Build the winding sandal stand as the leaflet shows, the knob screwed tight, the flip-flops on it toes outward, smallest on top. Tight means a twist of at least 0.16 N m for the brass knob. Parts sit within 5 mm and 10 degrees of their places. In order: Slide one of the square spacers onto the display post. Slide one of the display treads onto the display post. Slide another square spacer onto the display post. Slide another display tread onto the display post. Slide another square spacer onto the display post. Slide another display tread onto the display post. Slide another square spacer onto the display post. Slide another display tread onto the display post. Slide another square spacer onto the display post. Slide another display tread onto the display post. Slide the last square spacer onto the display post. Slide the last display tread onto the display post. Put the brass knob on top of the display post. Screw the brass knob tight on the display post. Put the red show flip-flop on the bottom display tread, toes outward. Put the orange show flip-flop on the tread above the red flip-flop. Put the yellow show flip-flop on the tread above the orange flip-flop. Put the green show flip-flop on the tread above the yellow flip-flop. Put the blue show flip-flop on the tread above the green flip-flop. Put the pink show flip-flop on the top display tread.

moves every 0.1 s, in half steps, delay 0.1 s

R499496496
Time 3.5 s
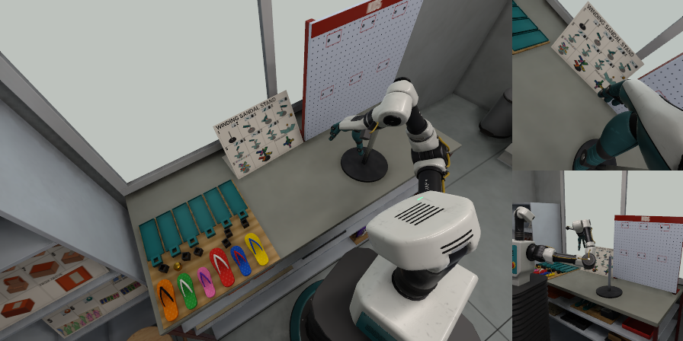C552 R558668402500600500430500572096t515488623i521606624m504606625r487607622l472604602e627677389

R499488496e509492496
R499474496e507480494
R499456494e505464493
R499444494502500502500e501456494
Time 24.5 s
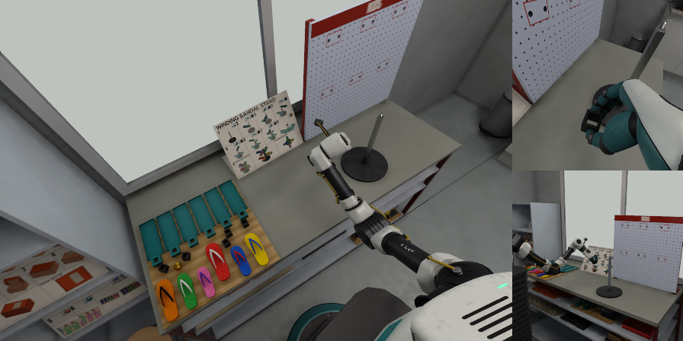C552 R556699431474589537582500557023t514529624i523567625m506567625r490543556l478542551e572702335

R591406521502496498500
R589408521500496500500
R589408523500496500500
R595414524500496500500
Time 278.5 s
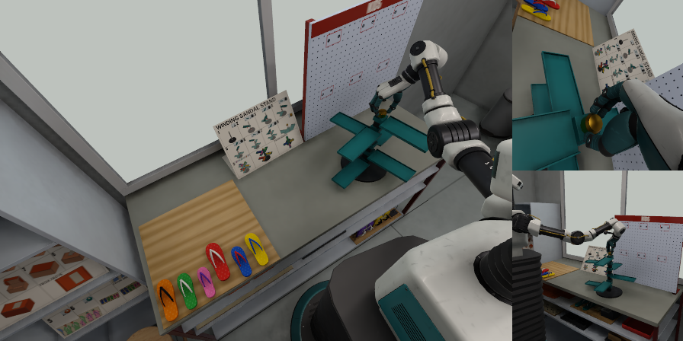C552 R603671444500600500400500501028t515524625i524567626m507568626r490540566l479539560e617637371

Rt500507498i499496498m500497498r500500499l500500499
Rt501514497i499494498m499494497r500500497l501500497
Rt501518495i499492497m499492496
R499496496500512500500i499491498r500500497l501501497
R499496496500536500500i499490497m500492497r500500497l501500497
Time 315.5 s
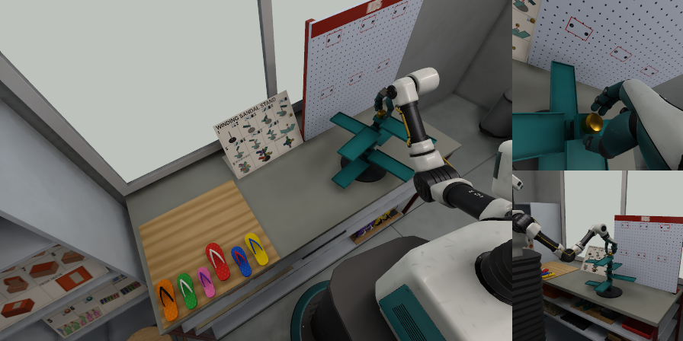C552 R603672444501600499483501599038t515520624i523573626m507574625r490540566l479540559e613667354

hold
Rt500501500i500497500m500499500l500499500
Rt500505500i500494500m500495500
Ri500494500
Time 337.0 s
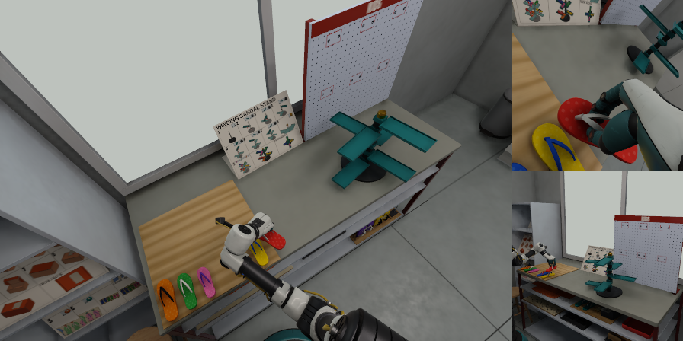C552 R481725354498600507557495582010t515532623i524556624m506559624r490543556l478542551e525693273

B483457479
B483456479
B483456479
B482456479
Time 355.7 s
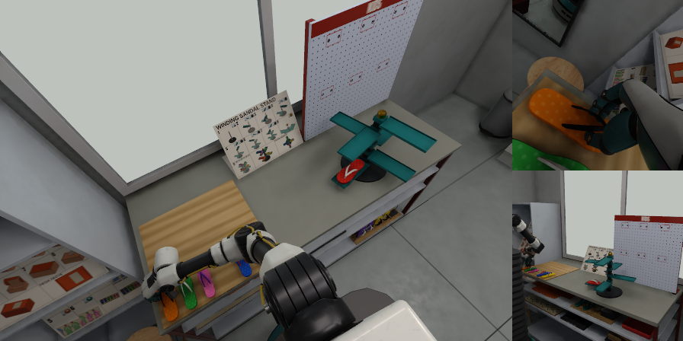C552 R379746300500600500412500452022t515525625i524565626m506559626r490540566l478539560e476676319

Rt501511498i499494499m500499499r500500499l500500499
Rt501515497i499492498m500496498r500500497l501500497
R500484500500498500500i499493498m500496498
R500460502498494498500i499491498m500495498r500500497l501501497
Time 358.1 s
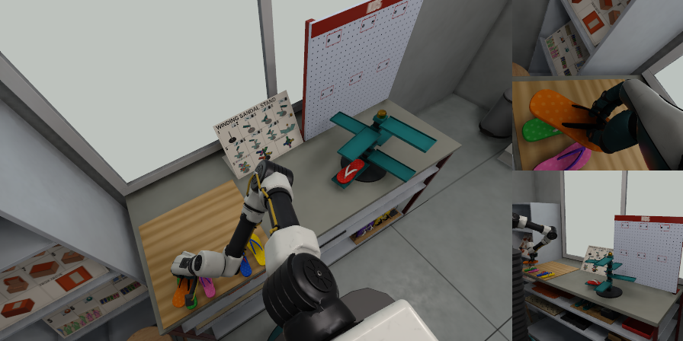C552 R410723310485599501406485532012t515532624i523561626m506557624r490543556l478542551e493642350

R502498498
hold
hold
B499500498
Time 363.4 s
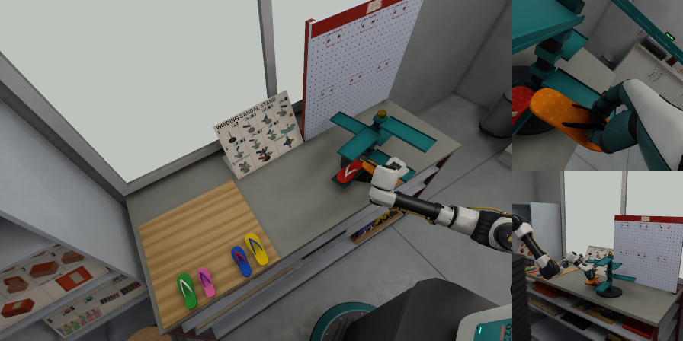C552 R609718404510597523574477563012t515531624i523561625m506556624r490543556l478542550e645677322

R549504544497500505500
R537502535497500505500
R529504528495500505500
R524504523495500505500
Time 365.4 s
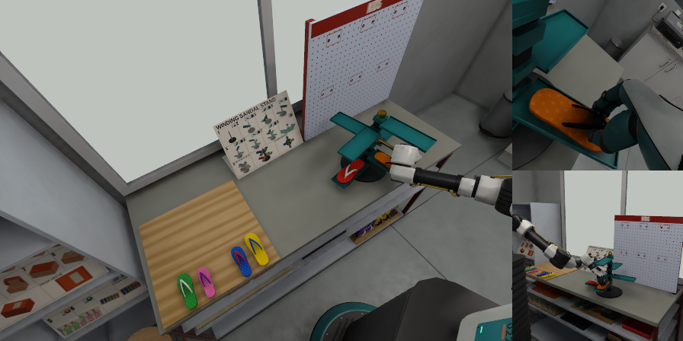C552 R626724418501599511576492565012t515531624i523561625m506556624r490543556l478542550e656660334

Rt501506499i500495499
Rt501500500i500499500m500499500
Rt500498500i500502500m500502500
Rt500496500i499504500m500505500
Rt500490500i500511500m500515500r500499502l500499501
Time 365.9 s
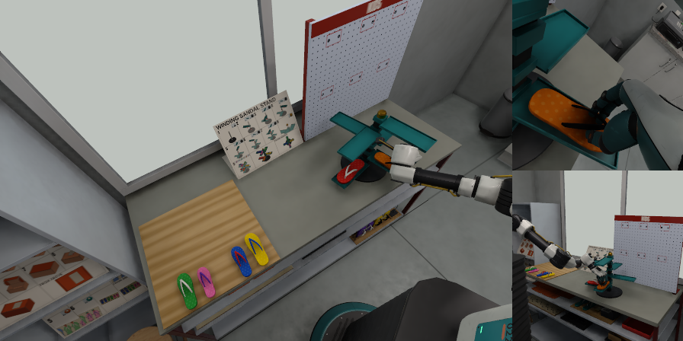C552 R626724418501599511576492565016t515529624i523563626m506558624r490543556l478542550e656660334

Rt500475500i501524499m500530500r501496504l501498505
Rt500477499i500522499m500526500r500499505l501499504
Rt500487499i500513499m500514500r500499503l501498504
Rt500497500i500503500r500501504l501499504
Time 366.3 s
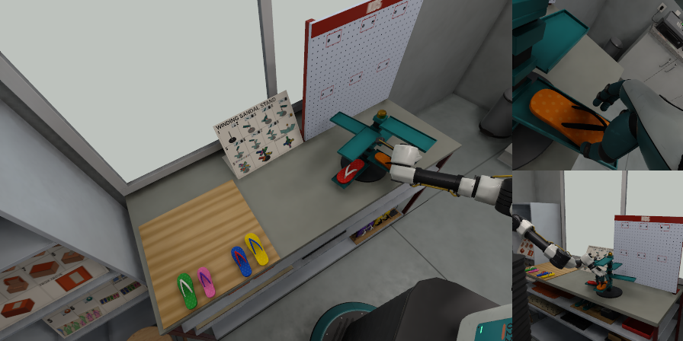C552 R626724418501599511576492565064t515507624i523586625m506586625r490541560l478540555e656660334

Rt500501501r500500504l500499504
Rl500501503
Rt500501500r500500502l500500502
hold
Rr500499501
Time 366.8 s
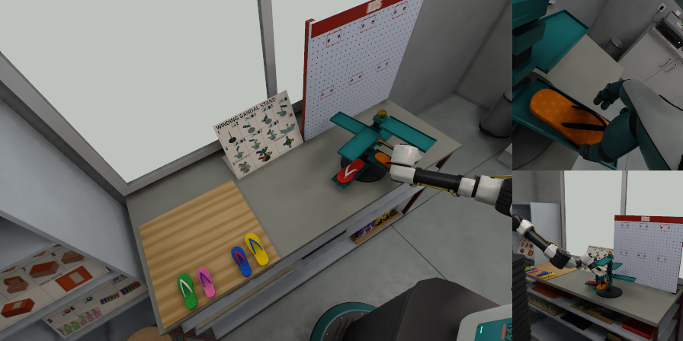C552 R626724418501599511576492565064t515507624i524586625m506587625r490541565l478539560e656660334

Rr500499501
R498490498502500498500
R496480499506500492500
R493470497511500487500
R490468494513500487500
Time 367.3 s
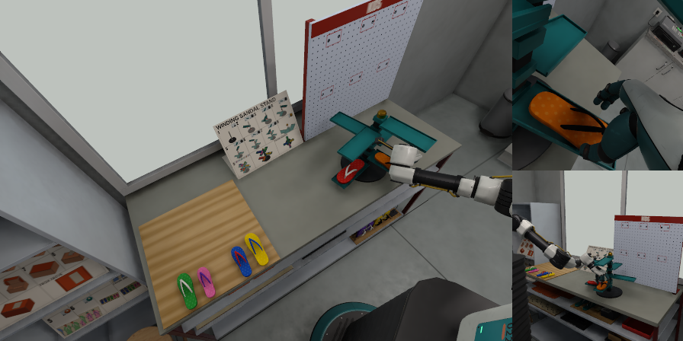C552 R626722419505599514575487564064t515507624i524586625m506586625r490540566l478539560e656660334

R484472485510500488500
R469478472508500490500
R456484461
R447490455503500497500
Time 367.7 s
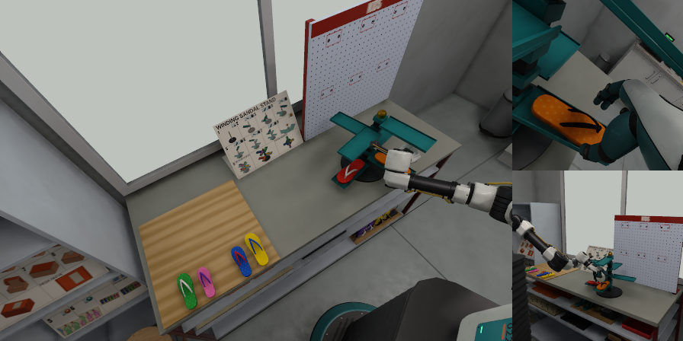C552 R620716414513597521574476563064t515507624i524586625m506586625r490540566l478539560e652667330

R442494450
R434498443
R429500440500494498500
R427500440498482500500
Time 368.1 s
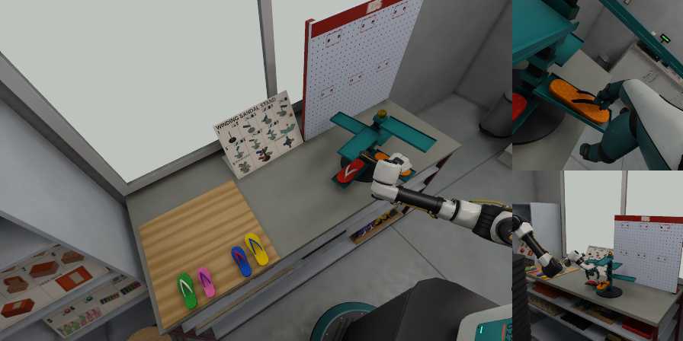C552 R609716404514597522573475563064t515507624i524586625m506586625r490540566l478539560e645676324

R435504447496470501500
R448508460494458501500
R459512472495452503500
R466510477495452503500
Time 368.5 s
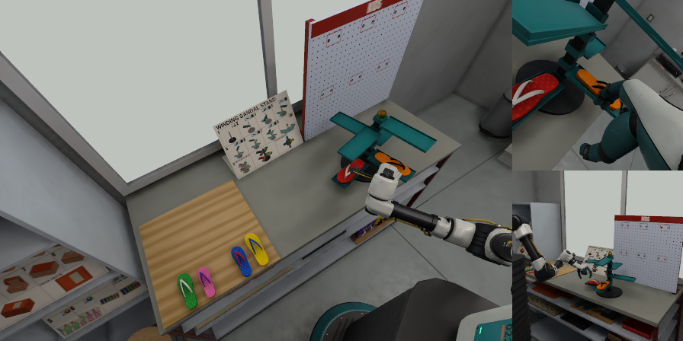C552 R596717394508597522556477580064t515507624i524586625m506586625r490540566l478539560e640684314

R471508480495460503500
R476506485496470501500
R483502489498482500500
hold
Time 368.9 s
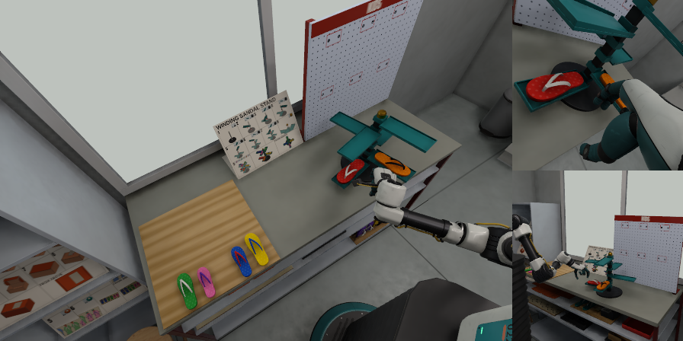C552 R590719390502598520533481592064t515507624i524586625m506586625r490540566l478539560e646683310

hold
hold
B500500503
B499500510
B498499521
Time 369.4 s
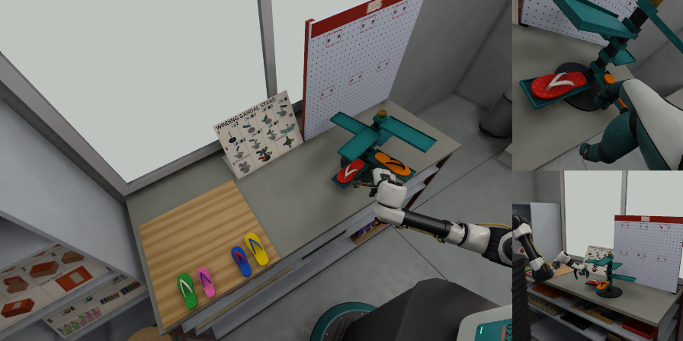C552 R589720390501598520531481593064t515507624i524586625m506586625r490540566l478539560e646682310

B498498533
B498497543
B497497552
B496497561
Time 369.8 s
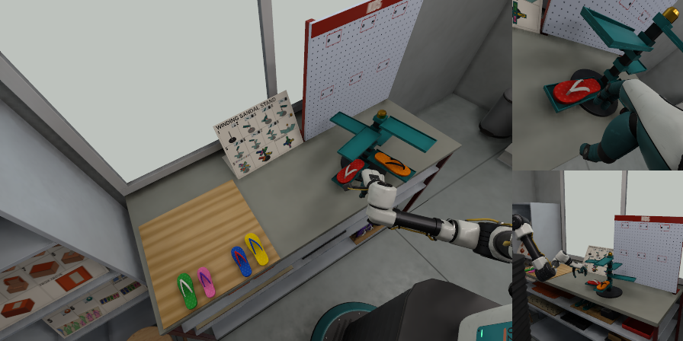C552 R577719389499598520523481596064t515507624i524586625m506586625r490540566l478539560e642682315

B495497568
B495496572
B495496576
B496496577
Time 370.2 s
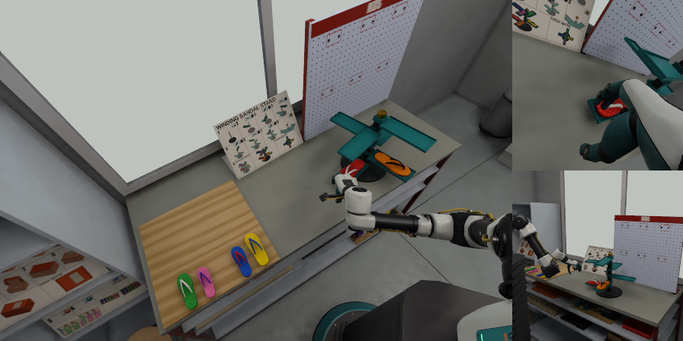C552 R546719383494598519500481598064t515507624i524586625m506586625r490540566l478539560e624682327

B496496577
B495496575
B495496572
B496497566
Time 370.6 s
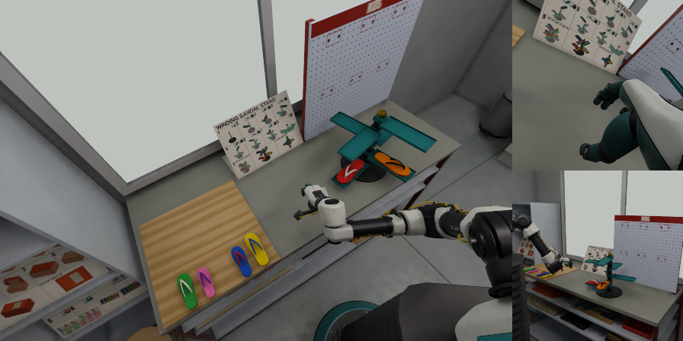C552 R518720371490598517478481596064t515507624i524586625m506586625r490540566l478539560e607682334

B496497559
B497497550
B498498541
B498499531
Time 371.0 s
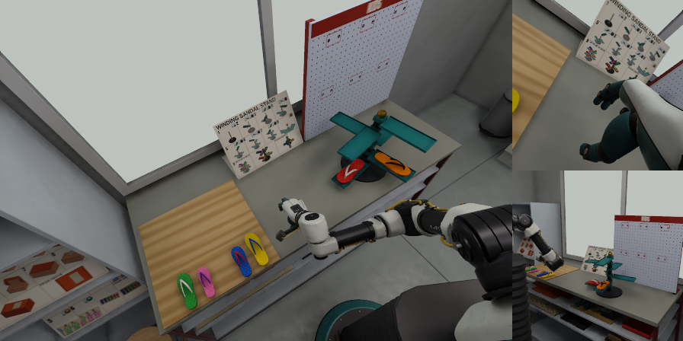C552 R499719357487598515461481590064t515507624i524586625m506586625r490540566l478539560e594683336

B498499520
B499499509
hold
hold
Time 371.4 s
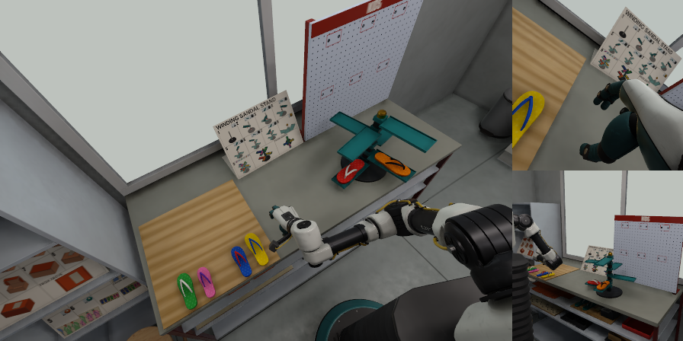C552 R494720352487598515457481588064t515507624i524586625m506586625r490540566l478539560e591683336

hold
hold
R493500495500488498500
R484502493498476498500
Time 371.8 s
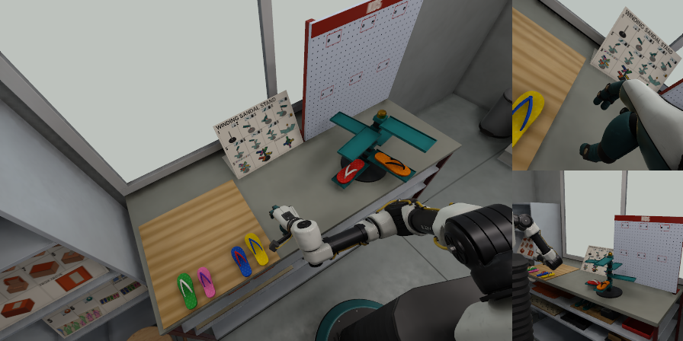C552 R494720352487598514454482587064t515507624i524586625m506586625r490540566l478539560e592682337

R476506493497462497500
R472510494497452495500
R468510493497446495500
R463510490497444495500
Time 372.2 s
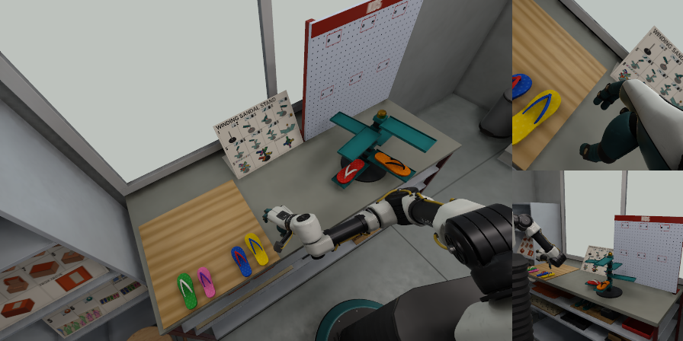C552 R489722351487599508432485571064t515507624i524586625m506586625r490540566l478539560e592677343

R463510490497442495500
R463510490497442495500
R465510491499444494500
R465510491501446494500
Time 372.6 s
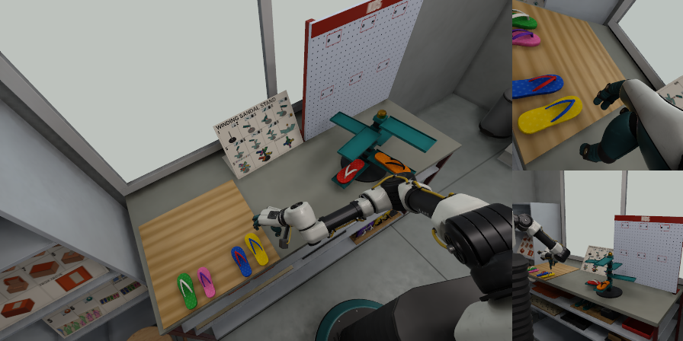C552 R481725349490600500406490532064t515507624i524586625m506586625r490540566l478539560e588669352

R465508491501450494500
R467506489499454496500
R471504490501456496500
R474506492503458495500
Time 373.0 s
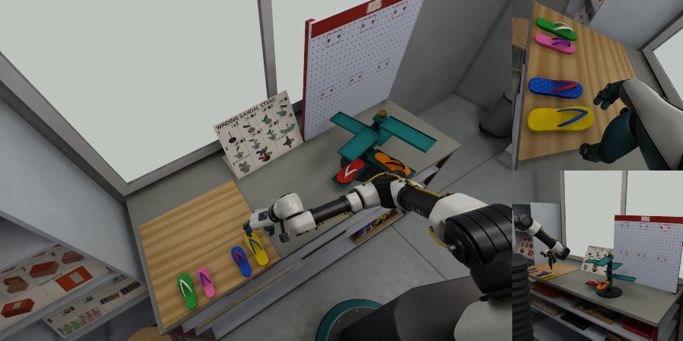C552 R475727347494600498400494502064t515507624i524586625m506586625r490540566l478539560e583668353

R474506494503458495500
R474508494501458496500
R474506492501458496500
R477504491503460497500
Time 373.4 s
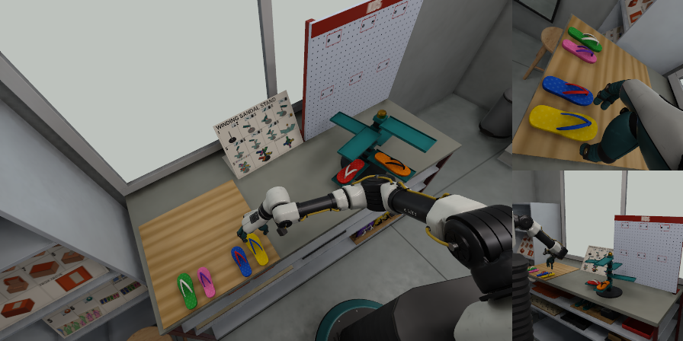C552 R469730346499600498405498468064t515507624i524586625m506586625r490540566l478539560e571670350

R481502490503468497500
R488502492502478498500
hold
R500498498500496500500
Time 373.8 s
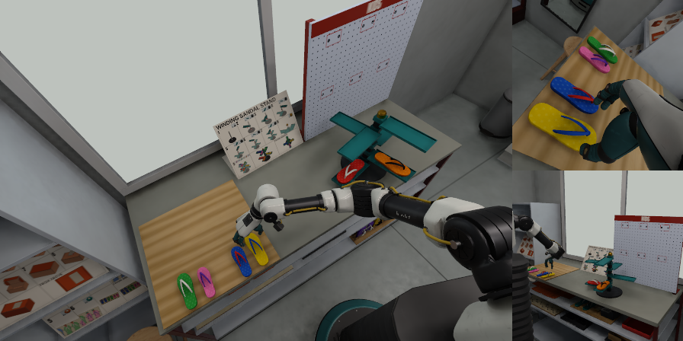C552 R466731345500600499412500452064t515507624i524586625m506586625r490540566l478539560e564671347

hold
hold
R503516497t500506500i500494500m500495500
R503538497502502500500
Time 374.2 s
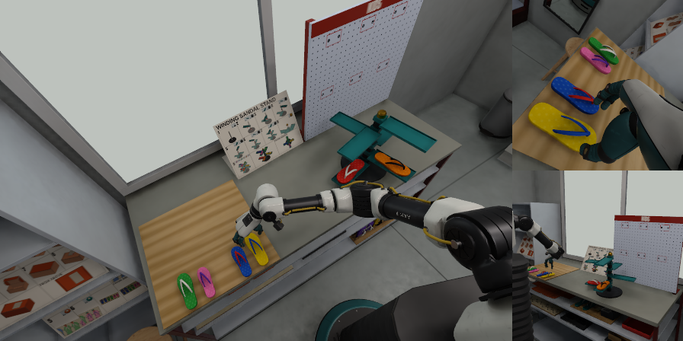C552 R466732345500600499413500451062t515508624i524585625m506585625r490540566l478539560e563671346

R502550498i500495500m500495500
R502552498t500505500i500495500m500495500
R502546498
R502536500t500501500i500499500m500500501
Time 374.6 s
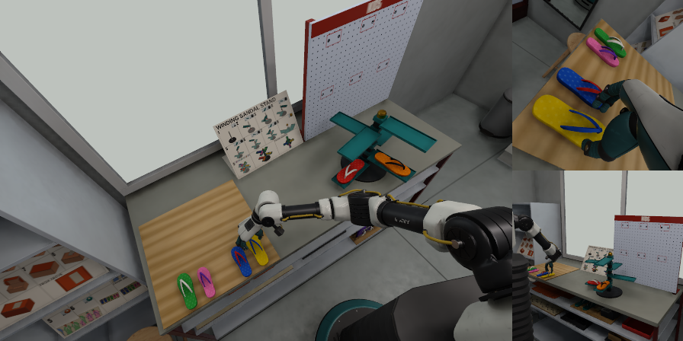C552 R466742345500600500412500452050t515514624i524579625m506579625r490540566l478539560e562674341

R502518500t500505500i500498500m500498500r500500499l500501499
R502502498t500502500i500499500m500498500r500500501l500501500
Rt500504500i500497500m500497499r500501500l501500500
Rt500499500i500500501m500499500r500500501
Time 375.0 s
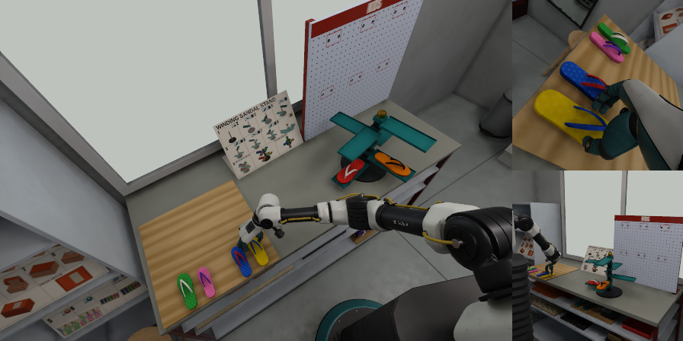C552 R466746345500600500412500452044t515518624i524577625m506577625r490540566l478539559e560676339

Ri500501500
Ri500501500
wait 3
Rt500505500i500495500m500495500
hold
Rt500505500i500495500m500495500
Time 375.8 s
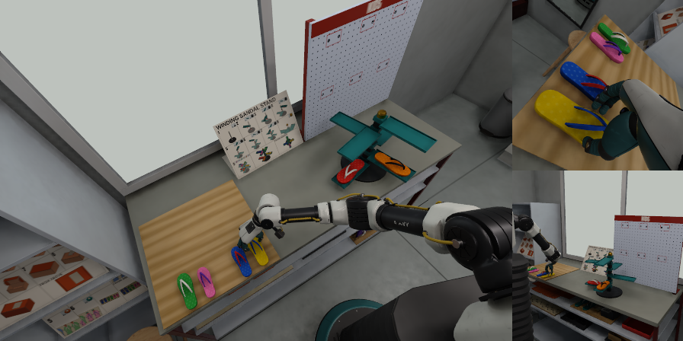C552 R466746345500600500412500452040t515519624i524574625m506574625r490540566l479539560e560676339

Rt500504500i500495500m500495500
Rt500504500i500495500m500495500
Rt500504500i500495500m500495500
Rt500504500i500495500m500495500
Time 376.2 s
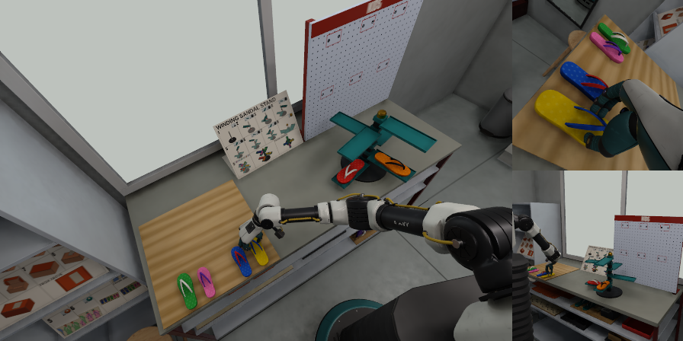C552 R466746345500600500412500452029t515524624i524568626m506568625r490540566l479539560e560676339

Rt500504500i500495500m500495500
Rt500504500i500494500m500495500
Rt500499500i500499500m500495500
Rt500499500m500495500
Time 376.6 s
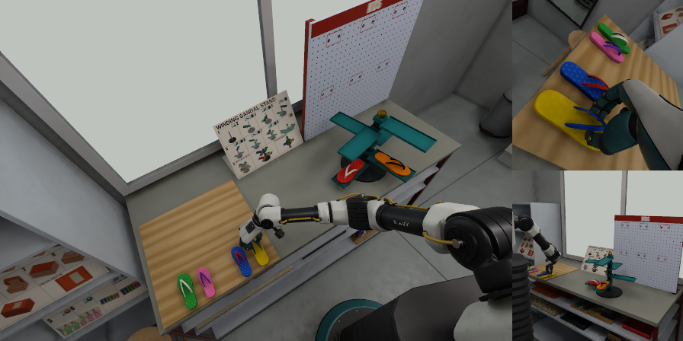C552 R466746345500600500412500452021t515527625i524564626m506562625r490540566l479539560e560676339

Rm500495500
Rm500495500
Rm500494500
Rt501507499i500497499m500499499r500500499
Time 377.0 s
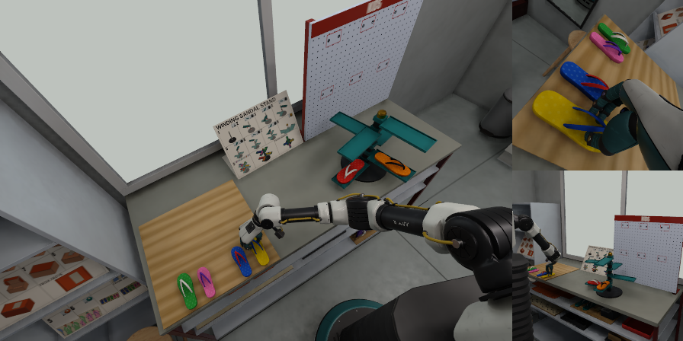C552 R466746345500600500412500452020t515526625i524564626m506557626r490540566l479539560e560676339

R502484498500498500500t501510498i499495499m500499498r500500497l500500498
R500466498498494498500l500500497
R496442501496490499500t500508498i499495499m500496498r500500497
R493422504494488499500t500508498r500500497l501500497
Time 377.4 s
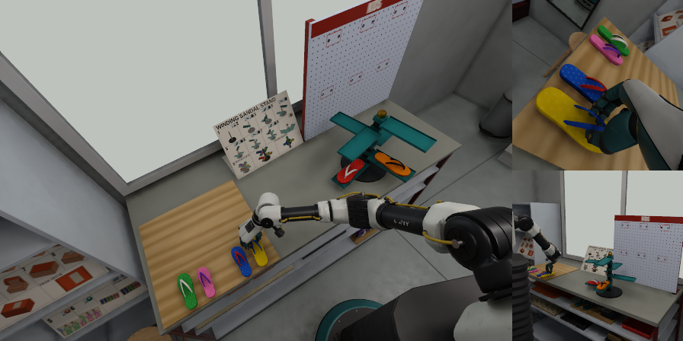C552 R466743345501600499413500450014t515530624i523562625m506556625r490540564l479539558e560675340

R484410512495492497500t500509498i500494498m500495498r500500497
R470404521497500497500t500510497r500500497l501501498
R457402526498506498500t500511497i499494498r500500497l500500498
R452402531498510500500t501512497i499494498m499495498l500500498
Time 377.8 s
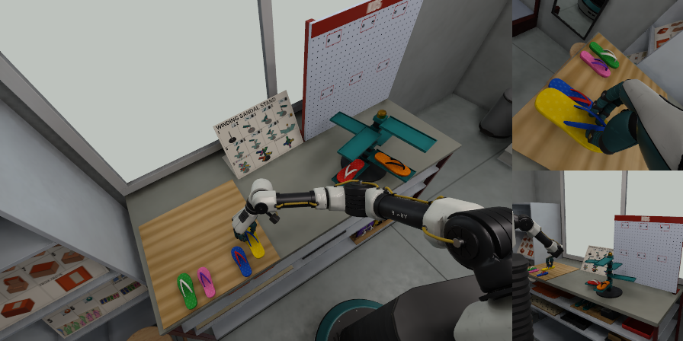C552 R462726348502600496416500446013t515530624i524561625m507555624r490540561l479539555e557668347

R450402534498514500500r500501498l500500498
R452402533500514498500
R452404533500514500500t501512497i499493498r499501498l500501499
R456412530500512500500r499501498
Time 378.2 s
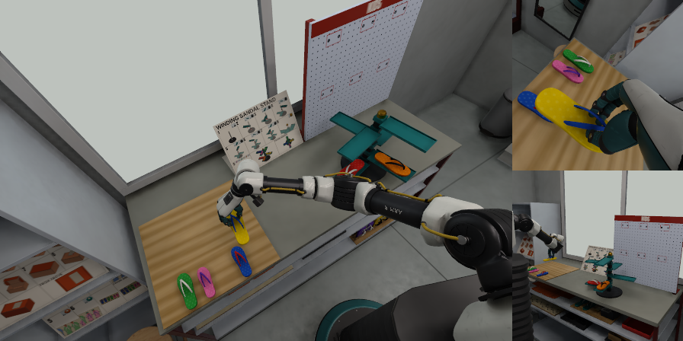C552 R450703356502600495411500455012t515530624i524561625m506555624r491541558l479540552e544658347

R463426525500510500500t501513497l500501499
R475444516500508500500r500502499l500501499
R488466509
R497484503
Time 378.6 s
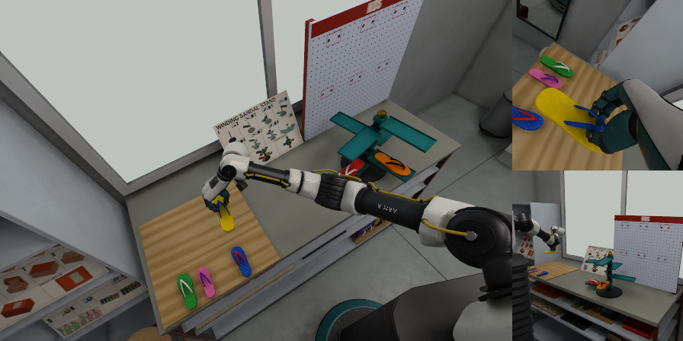C552 R442690361502600494408499461012t515531624i524561625m506555624r490542556l478541551e535652344

hold
hold
hold
hold
R505496497
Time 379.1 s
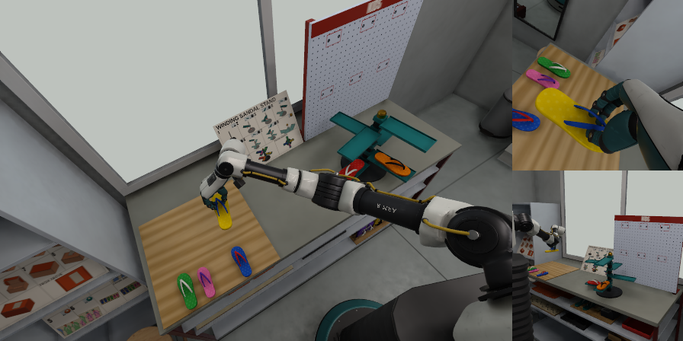C552 R442689362502600494408499461012t515531624i524561625m506555624r490543556l478541551e534652344

hold
hold
hold
B500499498
B499497491
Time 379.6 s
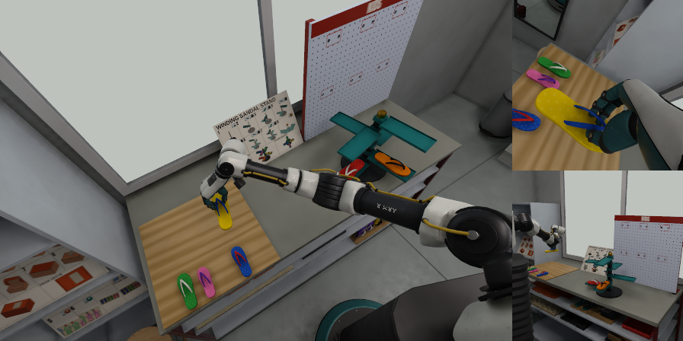C552 R442689362502600494408499461012t515531624i524561625m506555624r490543556l478541551e535652344

B498493480
B497489470
B495485460
B494482451
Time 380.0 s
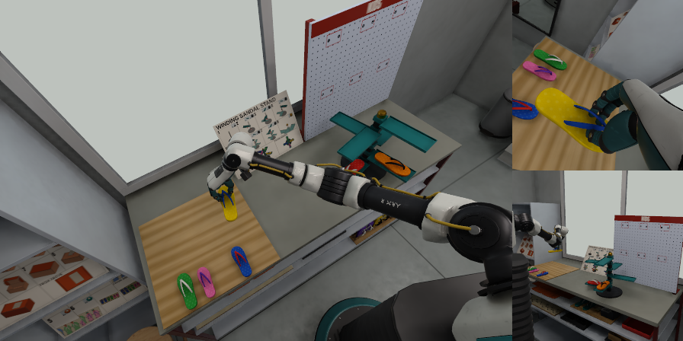C552 R449689372502600495406500466012t515531624i524561625m506555624r490543556l478541551e541652350

B493479443
B492477437
B491475430
B491474426
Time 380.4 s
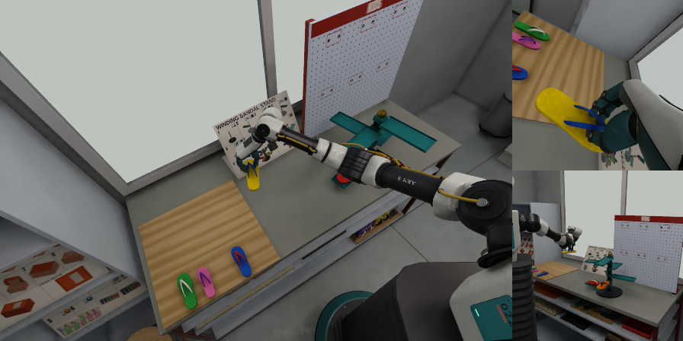C552 R474689405501600494402500483012t515531624i524561625m506555624r490543556l478541551e561652367

B490473423
B490472421
B490472422
B490472422
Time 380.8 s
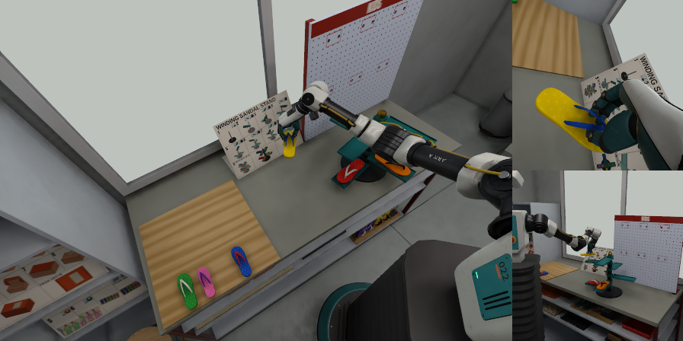C552 R523689445499600494400499509012t515531624i524561625m506555624r490543556l478541551e601652388

B491474426
Ri499492497m500496499l500501500 B491475430
B492477436
B493480443
